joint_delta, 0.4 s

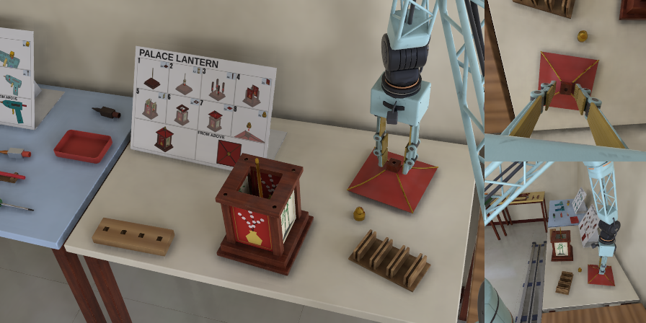R joints 66 54 107 0 20 -145, 335 -684 84, 0 1 -100, 98 -19 0, 51. Torso joints 235. Base. Camera 166 568 1318, 31 -65 -70, -94 -34 -10

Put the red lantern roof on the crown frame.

R500500501501497499460 B500500500
